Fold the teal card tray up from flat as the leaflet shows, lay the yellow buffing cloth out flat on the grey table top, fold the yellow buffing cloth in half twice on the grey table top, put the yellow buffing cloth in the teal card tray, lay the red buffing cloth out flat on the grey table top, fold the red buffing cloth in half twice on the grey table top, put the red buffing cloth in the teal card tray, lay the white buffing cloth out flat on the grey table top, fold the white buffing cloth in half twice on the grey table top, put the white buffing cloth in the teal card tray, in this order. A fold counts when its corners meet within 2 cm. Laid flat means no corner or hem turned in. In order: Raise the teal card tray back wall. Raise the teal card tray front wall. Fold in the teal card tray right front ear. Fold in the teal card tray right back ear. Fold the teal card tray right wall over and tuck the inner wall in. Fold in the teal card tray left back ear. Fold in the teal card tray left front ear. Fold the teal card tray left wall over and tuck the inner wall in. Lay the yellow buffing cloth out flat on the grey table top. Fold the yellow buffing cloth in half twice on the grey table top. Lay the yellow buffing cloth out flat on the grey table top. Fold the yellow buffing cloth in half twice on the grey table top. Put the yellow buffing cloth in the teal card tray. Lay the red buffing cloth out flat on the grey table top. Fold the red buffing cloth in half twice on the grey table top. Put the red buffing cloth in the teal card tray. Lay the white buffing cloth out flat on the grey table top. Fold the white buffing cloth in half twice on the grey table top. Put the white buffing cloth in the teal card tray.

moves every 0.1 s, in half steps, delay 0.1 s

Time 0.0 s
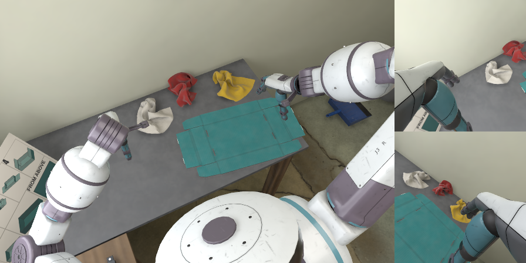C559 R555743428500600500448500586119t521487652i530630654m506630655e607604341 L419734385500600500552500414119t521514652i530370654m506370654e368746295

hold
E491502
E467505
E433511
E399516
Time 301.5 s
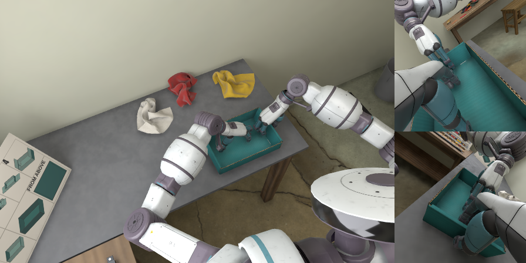C559 R562809439499600500410499457019t522541652i530580655m506580654e672767388 L525811423501600501409502458111t521508653i530377655m506377653e443769319

hold
Lt500499500
Rt502519493i499481493m500492497
hold
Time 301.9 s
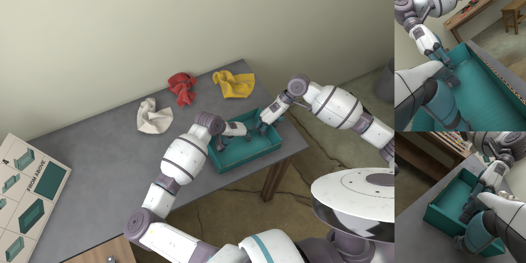C559 R563809439499600500410499457019t522541652i530580654m506580654e673767388 L525811423501600501409502458111t521508653i530377655m506376653e443769319

hold
hold
R502494504
Rt502519494m500494498
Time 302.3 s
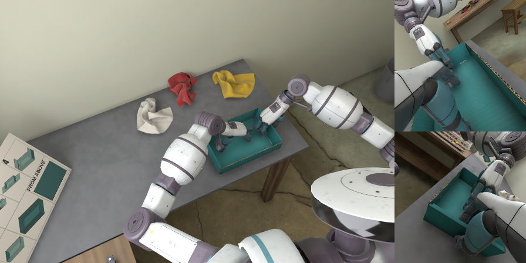C559 R563810440500600500410499457015t522542652i530577654m506578653e673767388 L525811423501600501409502458111t521508653i530377655m506376653e443769319

hold
hold
Rt502519494i500483495m500494498
hold
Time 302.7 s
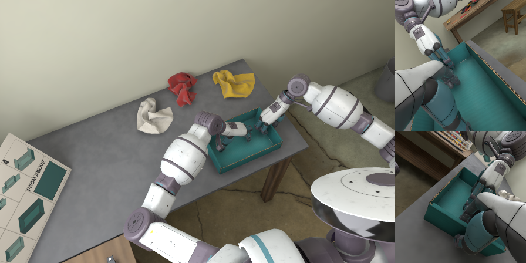C559 R563810440500600500410500457012t522544652i530576653m506576653e673766388 L525811423501600501409502458111t521508653i530377655m506376653e443769319

hold
Rt502520493i499483494m500494498
hold
hold
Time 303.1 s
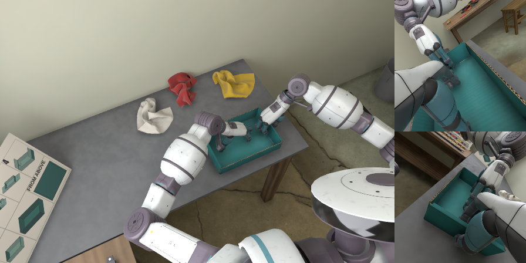C559 R563809440500600500410500457009t522544652i530573654m506574653e673766388 L525811423501600501409502458111t521508653i530377655m506376653e443769319

Rt502521493
hold
hold
Rt502520493i499487495m500496499
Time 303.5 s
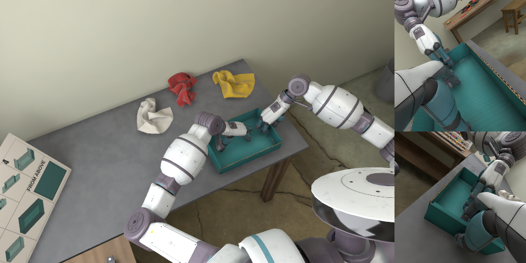C559 R564809440500600500410500457004t522546652i530570653m506571652e673766388 L525811423501600501409502458111t521509653i530377655m506376653e442769318

hold
hold
Rt502522492i500485495m501496499
R496498502
R494500501
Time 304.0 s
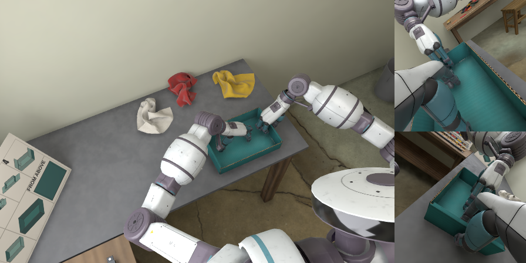C559 R564809440500600500410500457004t522546652i529570653m506571652e673766388 L525811423501600501409502458111t521509653i530377655m506376653e443769318

R494502499500498498500e499492506
R494504499
R494504499
R494506497500498498500
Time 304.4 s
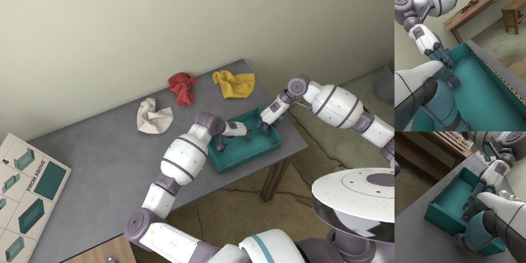C559 R563809440500600500410500456004t522545653i529569654m506570652e673765389 L525811423501600501409502458111t521509653i530377655m506376653e443769318

hold
R492508497
hold
R492510497500498498500
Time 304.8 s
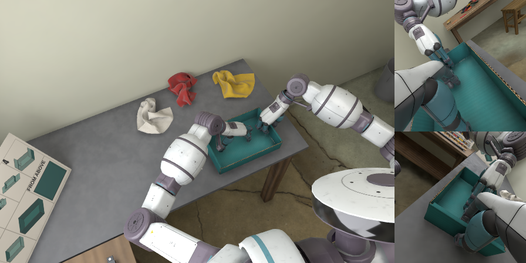C559 R563809440501600501410501456004t522544653i529568653m506569652e673765389 L525811423501600501409502458111t521509653i530377655m506376653e443769318

hold
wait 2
Rt502520494i500490496m500499500
R494510499t502516495i500492497m499500500
R496510500498500502500t501514495i501494497m500501500
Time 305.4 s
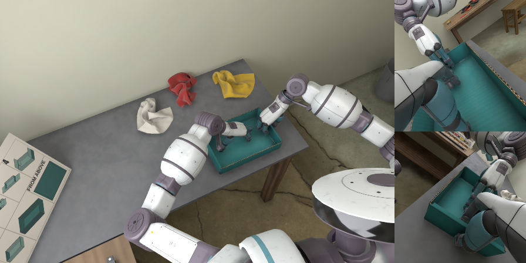C559 R563809440502600501411502455004t522544653i529568653m506569652e672765390 L525811423501600501409502458111t521509653i530377655m506376653e443769318

R498508500t501513496i501495498
R500508502498502502500t501512496i500496498m500501500
R500508502t500510497
R502508502498500502500
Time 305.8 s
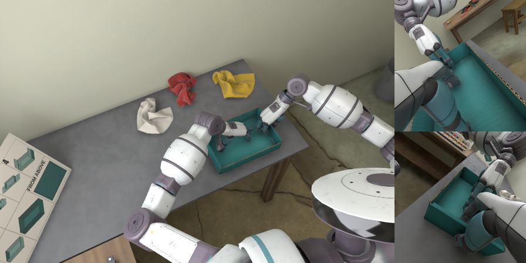C559 R563809440501600500410501456005t522544653i530570653m506571653e673765389 L525811423501600501409502458111t521508653i530377655m506376653e443769318

R502508504498500502500
R502508504t500508498i500495498
hold
R502506502t500507498
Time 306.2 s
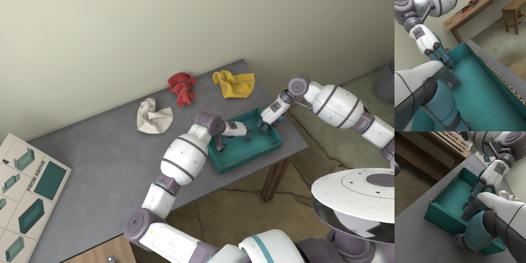C559 R564809440499600500410499457005t522546653i530571654m506572653e673765389 L525811423501600501409502458111t521508653i530377655m506376653e443769318

Rt500506498
hold
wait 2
L498500500
L498496500
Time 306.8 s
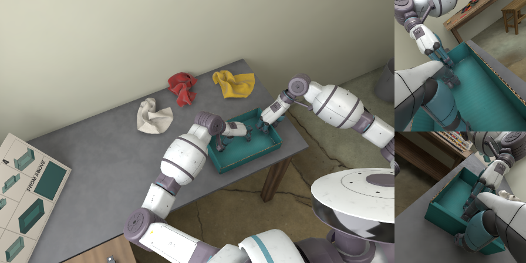C559 R564810440499600500410499457005t522546652i530571654m506572653e673766389 L524811422501600500409501458110t521507653i530377655m506376654e442769319

L498476500
L500454500i500499500
L502436500
R500506500 L504440498500498500500t500502500i500498500m500498500
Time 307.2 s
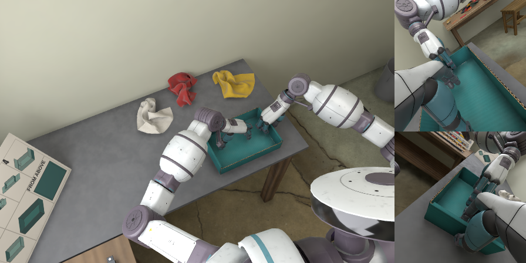C559 R564810440500600500410499457005t522546652i530571653m506572653e674765389 L524804422500600499409500458110t521507653i530377655m506377654e442767320

L509454487498488500500
L517468474498476502500i500499500m500498500
L524476466498470504500t501502499i500498499m500497500
L528480463498468504500
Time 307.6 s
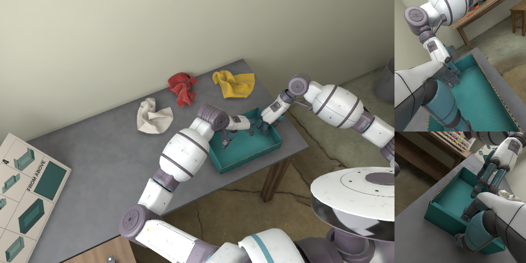C559 R564810440500600500410499457006t522545652i530571653m506572653e673765389 L527794418499600499416498445114t521509653i530375655m506374654e439764319

L530484461498466502500t500504499i500496499m500496500
L528484461498466502500t500501500i500500501m500501500
L526482462498466502500t500502500i500498500m500498500
L528484465498466504500i501500500m500499500e504506498
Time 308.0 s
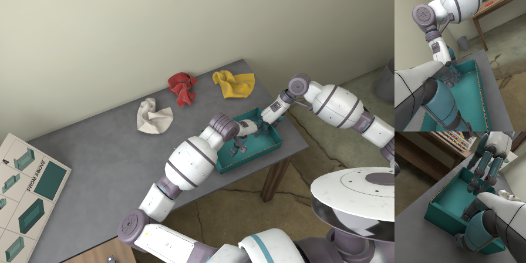C559 R564810440500600500410499457006t522545652i530571653m506572653e673765389 L533791410498600497430496428119t521512652i530372654m506372654e439766316

L535488469496468504500t500504498i500496498m500495499
L544492478496468504500t500501500i500499500m500499500
L554498487496468502500t500504498i500496498m500496498
L559500492498468502500t500500501i500499500m500499500
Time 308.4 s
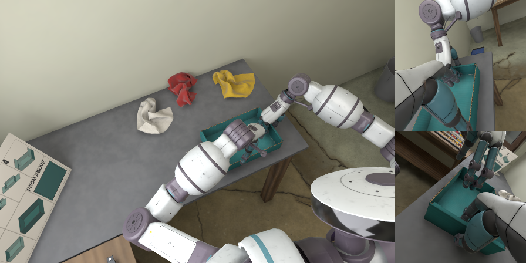C559 R564810440500600500410500457006t522545652i530571653m506572653e673765389 L541789404497600493450493414119t521515651i530369653m506369654e442768318

Rt501505499i500495499m500498499 L561500494498468502500t500504498i500496498m500496498
L559498494498466502500t500499500i500501500m500500501
L559496494496466504500t500503498i500495497m500497498
L559496494498468504500t500497501i500499499m500502501
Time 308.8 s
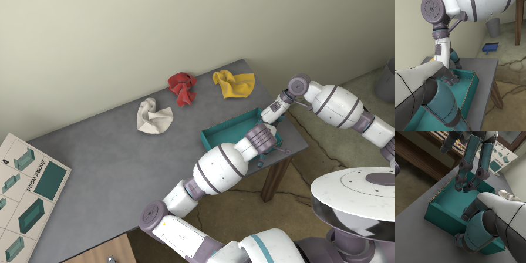C559 R564810440500600500410500457006t522545653i530571654m506572653e673765389 L553788403499600491473491404119t521518650i530371654m506366653e453775326

L561498496498468502500t500502499i500493497m500498499e569520549
L562500500498466502500t500504498i500493496m500497498
L565502515498466502500i500493496
L566506525500470502500i500493497
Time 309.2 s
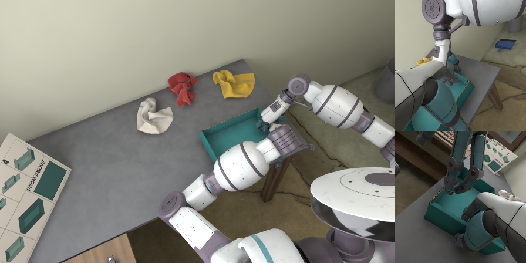C559 R564810440500600500410500457006t522545653i530571654m506571653e673766389 L567788403501599489501489401119t521521648i529369653m506363651e473781339

L550512523500478502500t501501500i500494497
L531516513500488502500t502501500
L512516505
L502514502t499500499i501495497
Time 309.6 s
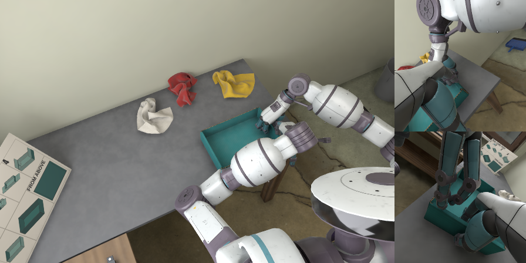C559 R564810440500600500410499457006t522545653i530571654m506571653e673765389 L575790406501599488512488401119t523522648i529368653m506363650e482783343

L500508502t498499500i501495497
L500504500500500500500
Li500495497
Li500495497
R500500500 Li500495497
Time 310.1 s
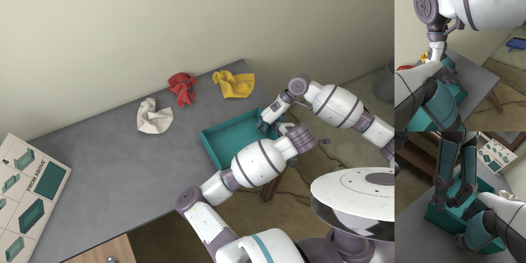C559 R564810440500600500410499457006t522545653i530571654m506571653e673766389 L575791406501599489512489401119t522521648i530368653m506363650e483784342

Li500495497
Li500495497
Li500495497
Li500495497
R500504500t500506498 L500494500i500495497
R500504500500502500500t500505499i500496499 L500484498
Rt500502500i500498500m500499500 L494472495i501495497
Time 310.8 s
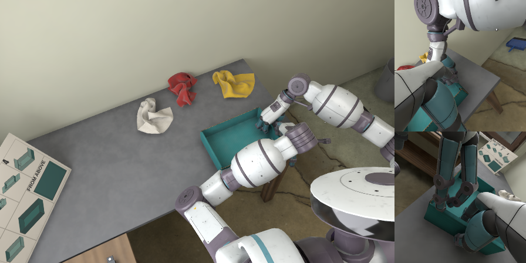C559 R564810440500600499410500457006t522545653i530571654m506571653e673765389 L575791406501599489512489401119t522521648i529368653m506363650e483784342

R498500500t500499500i500501500m500501500 L489464493t500498501i501499499m500501501
R498488500500502500500 L467462491502502500500t500497501
R498472502t500499500i500501500m500501500 L443462488506502501500t500494502i500504502
R498452502t500499500i500501500m500501500 L425464484508504501500t500499501i500499500e430480473
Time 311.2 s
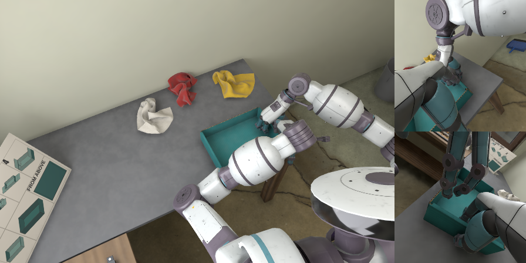C559 R564808440500600499409500458009t522543653i530572654m506573653e674765389 L570783405501599490511490401119t522519649i530371654m506364651e481782343

R498438498t500498500i500503500m500503500 L419466484508504501500t500497502i500499500m500504502
R500434500t500493500i500507500m500507501 L417466483508504501500t500497502i500502501m500505503
R499440506t500492500i500508500m500508501 L419466484506504501500t500494502i500504501m500506502
R497452528500510500500 L419466484506504503500t500495502i500505501m500505502e426474456
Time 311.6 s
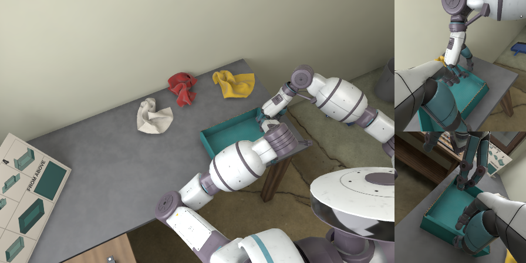C559 R563796441500600500409500458019t522539653i530577654m506578653e674762391 L553776401501600497508497400119t521515651i530373654m506368654e466778336

R493468550498522500500 L415470483506504503500t500496501m500505501
R489480569498530500500 L413474483504504500500m500505501
R486484579500532500500 L411482485500506500500t500497501m500504500
R485484583502532500500 L409486487500506500500t500494501i500501500m500500499
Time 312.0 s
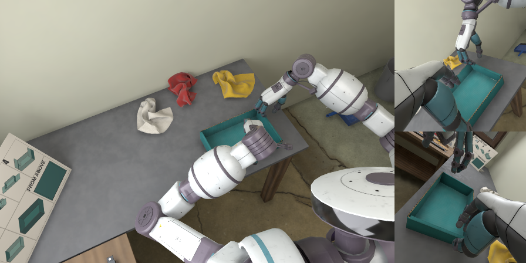C559 R562789452500600499404499473027t522534653i530581654m506582654e671758394 L535770398500600500505500400114t522510653i530377655m506374655e450773325

R485484583502534500500i500501500e476482522 L409488486500504500500t500491502i500504501m500500499e427466426
R485486583502534500500 L411488487500504500500t499500500i500499500m500501500
R487486583502534500500 L411488489500504500500i500498499
R487488583502534500500 L409488488500504500500
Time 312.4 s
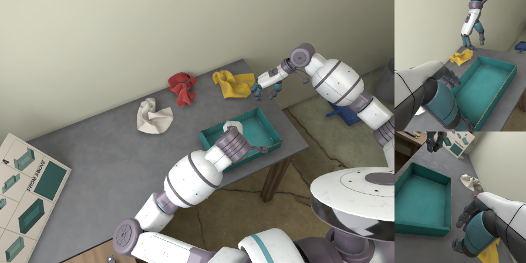C559 R559786469499600499400499497027t522534653i530582654m506582654e665755399 L516767395499600501501501400108t521506654i530378655m506375654e436766310

R489492585502534500500 L409488487500506500500m500501500
R489500583502534498500 L409488485
R490506581502534498500 L411490483498504500500
R488514579504534500500 L427490488498504500500
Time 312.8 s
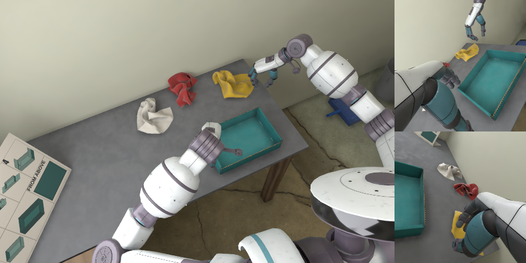C559 R556785489500600498403500525027t522534653i530582654m506582654e655751404 L495764392499600500497500400111t521508654i530377654m506376654e422755288

R488518577504534500500 L446494496
R490522577502534498500e462486514 L470496501500502500500
R492522580502534498500
R490520579504534498500
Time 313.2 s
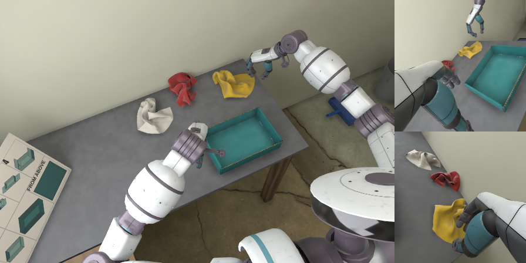C559 R554789505499600498412501547027t522534653i530582654m506582654e645748408 L487763391499600500495500400111t521508654i530377654m506376654e419751282

R490522577504534500500
R490522573504534500500
R491526565504532498500
R491532547504520498500
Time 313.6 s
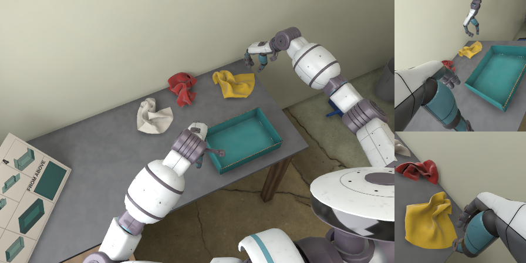C559 R552792519499600498424500565027t522534653i530582654m506582654e636746410 L487763391499600500495500400111t521508654i530377654m506376654e419751282

R495540528502508498500
R499538512
R500528504 L500500500
R500516500
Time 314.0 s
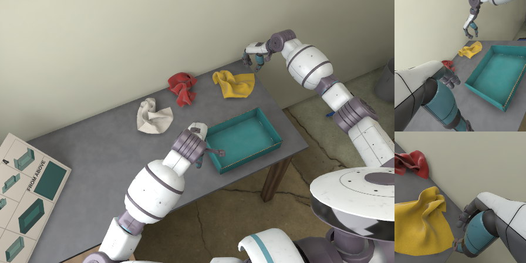C559 R551800524499600498428501570027t522534653i530582654m506582654e627745410 L487763391499600500495500400111t521508654i530377654m506376654e419751282

hold
hold
hold
hold
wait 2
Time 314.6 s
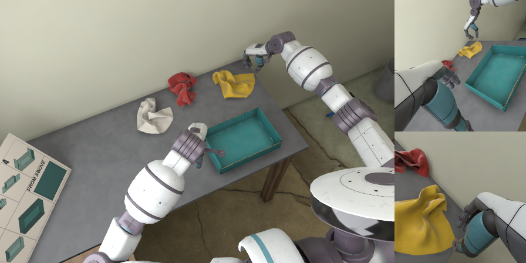C559 R551801524499600499428500570027t522534653i530582654m506582654e628745410 L487763391499600500495500400111t521508654i530377654m506376654e419751282

hold
R500504498
R500512498502500500500
R498522496
R496528496
R496530496
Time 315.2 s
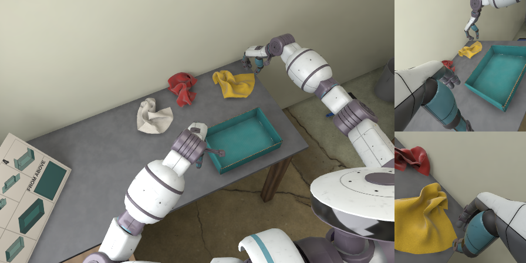C559 R551804523499600500428500570027t522534653i530582654m506582654e628747410 L487763391499600500495500400111t521508654i530377654m506376654e419751282

R496528498
R496524498
R496518498
R498510498502500498500
